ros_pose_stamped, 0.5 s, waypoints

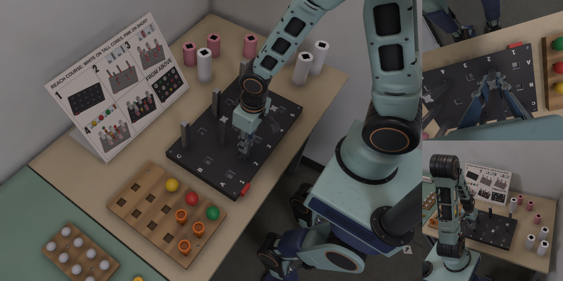R 328 63 101, 0 0 -100, -1 100 0, 19. Camera 84 574 929, 33 -46 -82, -80 -59 0
pose: {position: {x: 0.3283, y: 0.0632, z: 0.1014}, orientation: {x: -0.004, y: 1.000, z: 0.000, w: 0.002}}
gripper: {position: 0.0188}

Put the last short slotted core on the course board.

pose: {position: {x: 0.3284, y: 0.0630, z: 0.0897}, orientation: {x: -0.005, y: 1.000, z: 0.002, w: 0.001}}
gripper: {position: 0.0000}
